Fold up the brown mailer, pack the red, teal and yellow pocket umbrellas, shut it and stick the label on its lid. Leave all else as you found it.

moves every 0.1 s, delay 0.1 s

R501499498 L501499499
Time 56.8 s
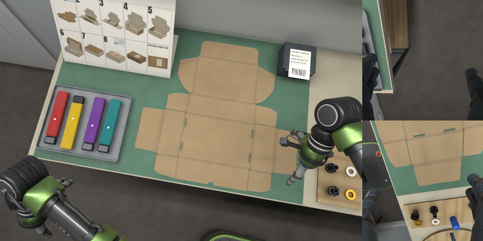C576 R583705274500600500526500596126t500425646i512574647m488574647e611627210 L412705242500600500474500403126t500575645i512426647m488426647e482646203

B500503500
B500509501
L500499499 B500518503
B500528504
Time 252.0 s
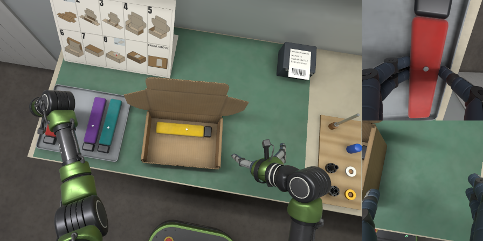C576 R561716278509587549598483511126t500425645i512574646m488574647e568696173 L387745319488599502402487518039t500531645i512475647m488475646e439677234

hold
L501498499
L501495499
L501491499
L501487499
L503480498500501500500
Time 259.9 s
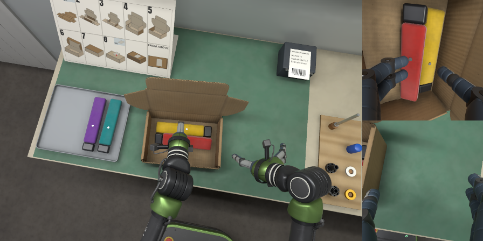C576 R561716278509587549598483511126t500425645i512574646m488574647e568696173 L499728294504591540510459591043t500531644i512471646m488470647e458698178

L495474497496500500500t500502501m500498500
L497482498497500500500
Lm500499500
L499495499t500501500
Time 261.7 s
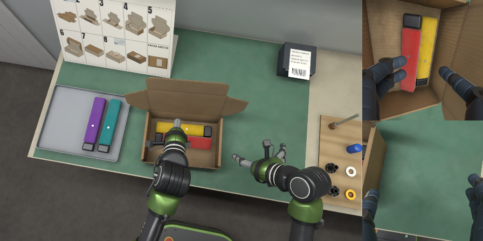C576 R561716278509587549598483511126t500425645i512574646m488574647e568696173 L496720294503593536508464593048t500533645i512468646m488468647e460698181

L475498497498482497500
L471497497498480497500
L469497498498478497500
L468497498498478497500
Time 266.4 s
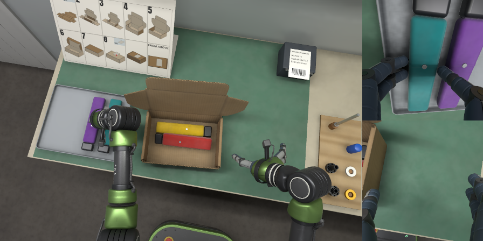C576 R561716278509587549598483511126t500425645i512574646m488574647e568696173 L436744310489599510403487520044t500531646i512470647m488470647e459691215

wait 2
Li500505500m500505500
hold
Li500505500m500505500
L500500499t500496499i500503499m500503499
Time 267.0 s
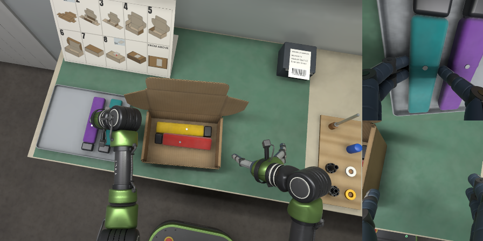C576 R561716278509587549598483511126t500425645i512574646m488574647e568696173 L437744310489599510403488520042t500532646i512473647m488473647e459691215

Lt500487497i500508498m500508498
Lt500479494i500514496m500514496
Lt500477493i500516495m500516495
Li500517495m500517495
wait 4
L500496499
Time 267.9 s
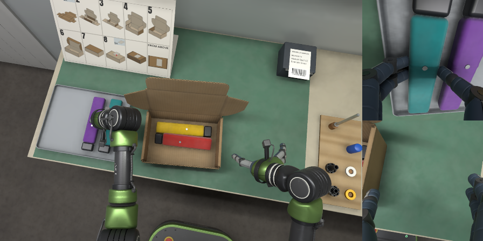C576 R561716278509587549598483511126t500425645i512574646m488574647e568696173 L437744310489599510403488520039t500529645i512474646m488474647e459691215

L500493499
L500490499
L500486498
L501479494500503500500
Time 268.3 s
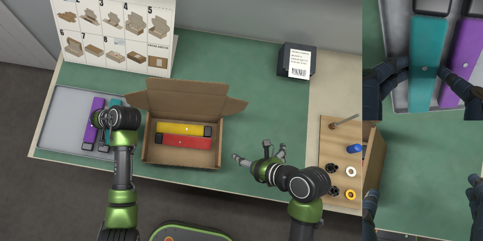C576 R561716278509587549598483511126t500425645i512574646m488574647e568697173 L437743310489599510403488520039t500529645i512474646m488474647e459691215

L501471489500506500500
L501465484500512501500
L501464480501517501500
L503466478501521501500
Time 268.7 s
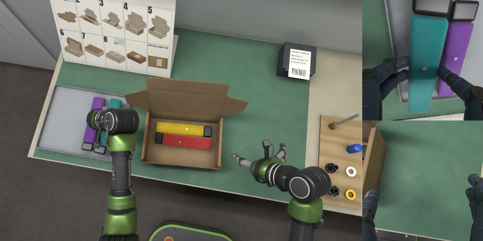C576 R561716278509587549598483511126t500425645i512574646m488574647e568696173 L437733307490599511405487528039t500529645i512474646m488474647e459692211

L505470477501523501500
L509474479501523501500
L511478481501523501500
L515482483501523501500
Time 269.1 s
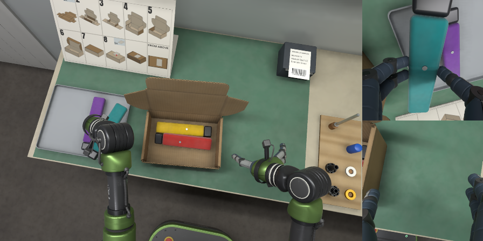C576 R561716278509587549598483511126t500425645i512574646m488574647e568696173 L439724300492599514416486552039t500529645i512474646m488474647e458695201

L518486485501524501500
L522489488501524501500
L525492491501523500500
L528494491501523500500
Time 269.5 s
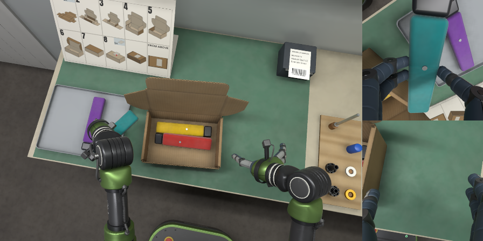C576 R561716278509587549598483511126t500425645i512574646m488574647e568696173 L445719295495598517433484573039t500529645i512474646m488474647e459697193

L529495492501523500500
L533496494501523501500
L537497498501523501500
L541499500501524500500
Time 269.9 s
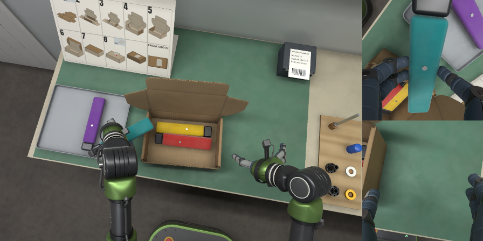C576 R561716278509587549598483511126t500425645i512574646m488574647e568696173 L455718293499598519455483588039t500529645i512474646m488474647e459698187

L543499502501524500500
L545499501501523500500
L547499501501523500500
L549500502501522500500
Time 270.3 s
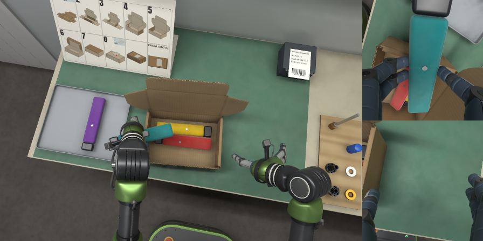C576 R561716278509587549598483511126t500425645i512574646m488574647e568696173 L470718294503598519481482596039t500529645i512474646m488474647e460698186

L551501504501521500500
L553501506501518500500
L552501507501514500500
L549506507500509500500
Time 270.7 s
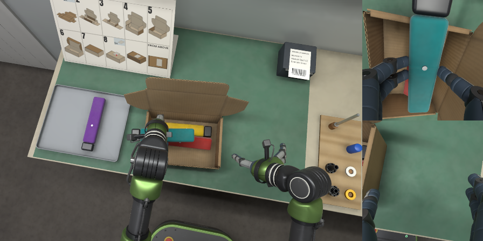C576 R561716278509587549598483511126t500425645i512574646m488574647e568696173 L487719295507598518504481598038t500529645i512474646m488474647e461697189

L544513506499505499500
L530524504497502499500
L516531503497501500500
L505531502497500500500
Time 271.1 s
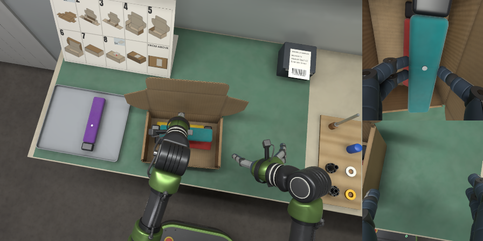C576 R561716278509587549598483511126t500425645i512574646m488574647e568696173 L501724297508598516510483598038t500529645i512474646m488474647e464697193

L501527501497500500500
L500519500
L500514501498500500500
L500510501
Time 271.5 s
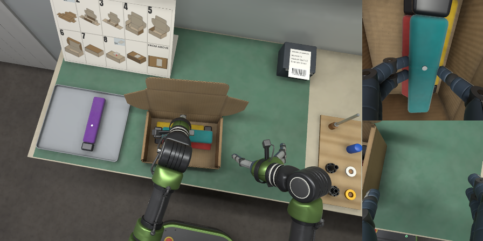C576 R561716278509587549598483511126t500425645i512574646m488574647e568696173 L502733298508599513510486599038t500529645i512474646m488474647e465697194

L500509501499500500500
L499510500
L499512500
Lt500480495i500518495m500518495
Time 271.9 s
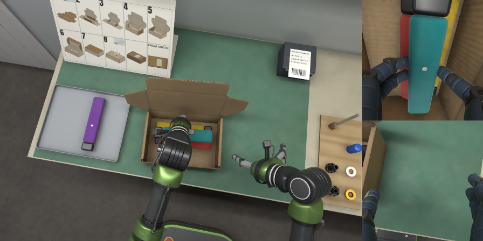C576 R561716278509587549598483511126t500425645i512574646m488574647e568696173 L502734299508599512510487599038t500529644i512473646m488474646e465696195

Lt500479494m500517495
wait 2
L498511499
L497510499
L495509499
L494509499
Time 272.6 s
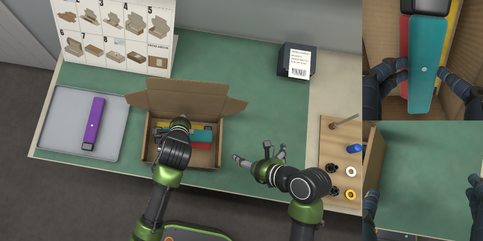C576 R561716278509587549598483511126t500425645i512574646m488574647e568696173 L502735299508599512510487599038t500529644i512473646m488473646e465696195

L492509499
L491509499
L491509500
L492509499
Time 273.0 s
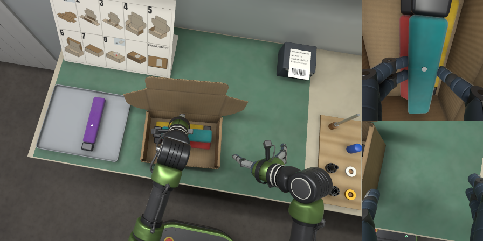C576 R561716278509587549598483511126t500425645i512574646m488574647e568696173 L501735299509599512510487599038t500529644i512473646m488473646e465696195

L493509499
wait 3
L496506498
L497503498
L499501499
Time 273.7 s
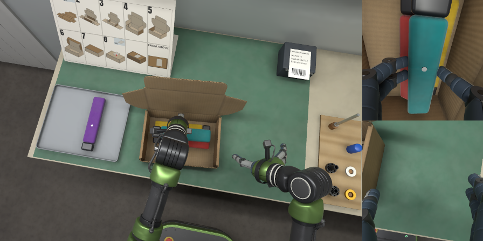C576 R561716278509587549598483511126t500425645i512574646m488574647e568696173 L500735299509599512510487599038t500529644i512473646m488473646e465696195

L500499501
L500499503
L500500504500501500500
L500501504
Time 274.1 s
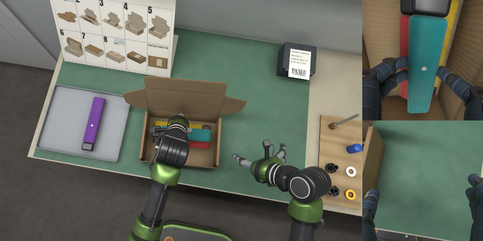C576 R561716278509587549598483511126t500425645i512574646m488574647e568697173 L500734300508599512510488599038t500528644i512473646m488473646e465696196

L500502503
hold
L500502501
hold
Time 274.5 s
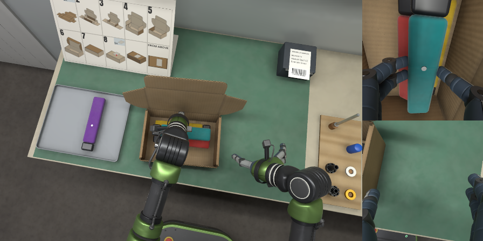C576 R561716278509587549598483511126t500425645i512574646m488574647e568696173 L500734301508599511511488599038t500528644i512473646m488473646e465696197

hold
L500503500t500490498i500509498m500509498
Lt500501500i500501500m500501500
Lt500501500i500499500m500499500
Lt500503500i500498500m500498500
L500502500
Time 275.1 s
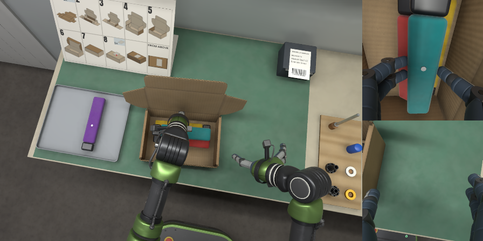C576 R561716278509587549598483511126t500425645i512574646m488574647e568696173 L500735301508599511511488599042t500530644i512471646m488471646e465696197

Lt500501500
hold
Lt500499500
L500499499
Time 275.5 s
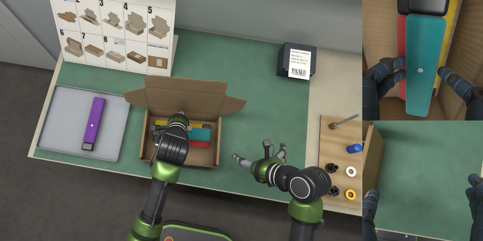C576 R561716278509587549598483511126t500425645i512574646m488574647e568696173 L500735301508599511511488599045t500531644i512469646m488469646e465696197

L500497499
L500490497
L500478495501500500500
L499469492503500500500i500499500m500499500
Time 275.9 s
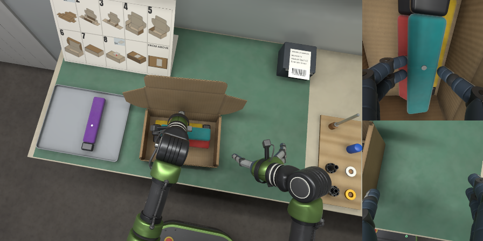C576 R561716278509587549598483511126t500425645i512574646m488574647e568696173 L500733301508599512511488599044t500531644i512469646m488469646e465696197

L499467491506500500500t500501500m500499500
L499471491507500499500
L500477493507500499500t500502501
L500484495506500499500
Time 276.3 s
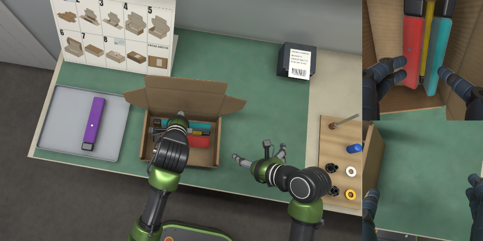C576 R561716278509587549598483511126t500425645i512574646m488574647e568696173 L500723298509598518511481598046t500531644i512468646m488469646e464697194

L500491497
hold
hold
hold
hold
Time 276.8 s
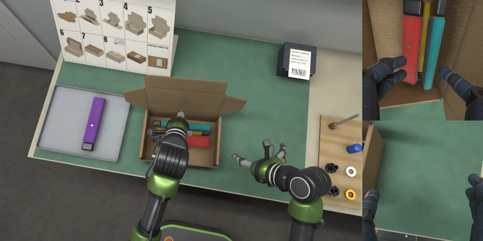C576 R561716278509587549598483511126t500425645i512574646m488574647e568696173 L500720298509597522511477597047t500533645i512468646m488469646e464697192

hold
R499497499502499500500t500509500i500491500m500492499 L496498499499498498500t500495500i500505500m500505500
R499494498503497501500t500513500i500487500m500488499 L492498499498495496500
R499491498504495501500t500512500i500488500m500490499 L487496499497492493500t500495500i500505500
R499488499505494502500t500511500i500488500m500489500 L483496499496489491500t500495500i500505500m500505500
R499486500506492502500t500512500i500488500m500488500 L479495500495487489500t500495500i500505500
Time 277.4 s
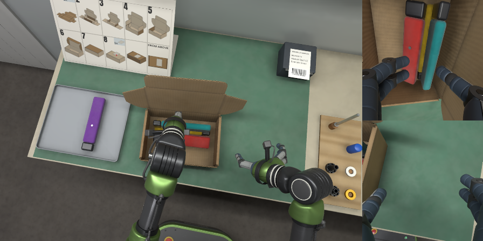C576 R561715278507585551598484513108t500437646i512562647m488562647e568697172 L498720298512597520505479598038t500528645i512473646m488473646e463697192

R498485500507491502500t500512500i500488500m500488500 L476495501494485488500t500495500i500505500m500504500
R497484501508490502500t500511500i500488500m500488500 L474494502494484487500t500495500i500505500m500504500
R497484501508490503500t500512500i500488500m500488500 L473493501494484487500t500495500i500505500m500504500
R497485502508491503500t500512500i500488500m500488500 L473492500494483486500t500495500i500505500m500504500
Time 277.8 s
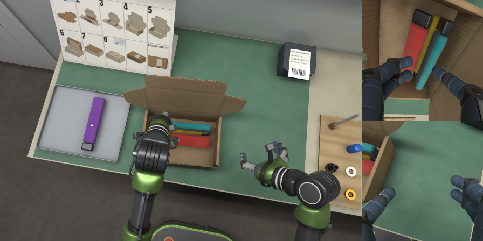C576 R560710279500581558596484521080t500451646i512548647m488548647e568697171 L491718298522596517487486598027t500522645i512479646m488478646e462697193

R497486502508491503500t500512500i500488500m500488500 L473492500494483486500t500495500i500505500m500504500
R496485502509490502500t500512500i500488500m500488500 L473492500494483486500t500495500i500505500m500504500
R497485502509490502500t500502500i500498500m500498500 L473493500494484487500t500495500i500505500m500504500
R497485503509490502500t500508498i500494499m500494499 L474492501494484487500t500495500i500505500m500504500
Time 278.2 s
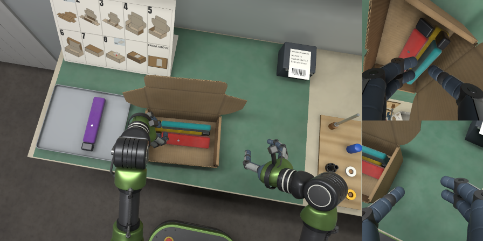C576 R559705280491575565594485531051t500466646i512533647m488534647e569697171 L482716299535592516466497594015t500516645i512484646m488482646e460697194

R496485504508490502500t500502500i500499500m500499500 L474492501493484487500t500495500i500505500m500504500
R496485505508490503500t500508498i500494499m500494499 L474492502494483486500t500495500i500505500m500504500
R496485506508490503500t500501500i500498500m500498500 L473492503494483486500t500495500i500505500m500504500
R496485507508490503500t500504500i500497500m500496500 L473493503494483486500t500495500i500505500m500504500
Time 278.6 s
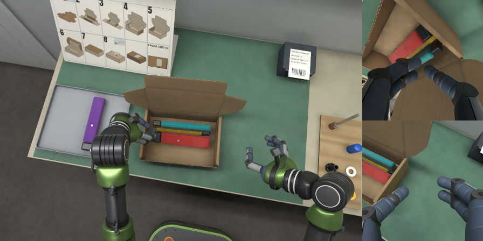C576 R557700281481568571590484540041t500471645i512529646m488530646e570696172 L473713300546587517450510586004t500510645i512490647m488487646e458696196

R495485508508490502500t500498501i500500501m500499501 L474492504494484486500i500504500m500505500
R495485509508491502500 L474492504494484486500i500503500m500505500
R495486509508490503500 L473491505494484486500m500505500
R494486509507490503500 L472490506493484486500t500498499i500502499m500501499
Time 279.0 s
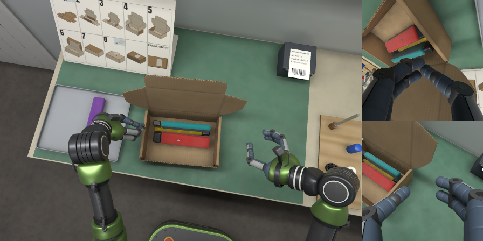C576 R555695284471561574586482548039t500472645i512528647m488528647e571696176 L465711301557580521437526573000t500506646i512495647m488492647e456696198

R494487509507490503500 L472490507493484486500t500494497i500506497m500503498
R493486511507490503500 L474491509493484486500t500489495i500509496m500506497
R493487512507490504500 L476492511492485486500t500485492i500513494m500510495
R492487513507490504500 L477493514492486486500
